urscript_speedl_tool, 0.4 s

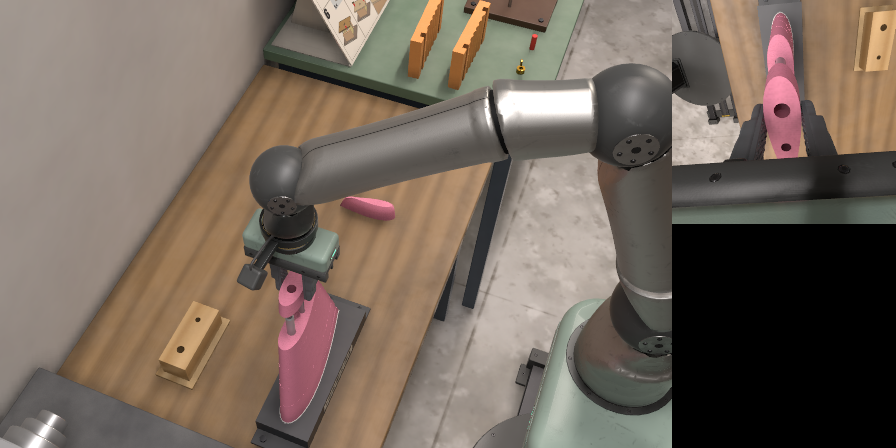R -67 903 549, 0 100 0, -93 0 38, 30. Base. Camera 1985, -1 81 58, 100 2 0

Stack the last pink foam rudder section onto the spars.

speedl(in_tool([0.038, -0.003, 0.033, -0.02, 0.00, 0.02]), a=5)
rq_move(209)
set_base([0.000, 0.000, 0.000])
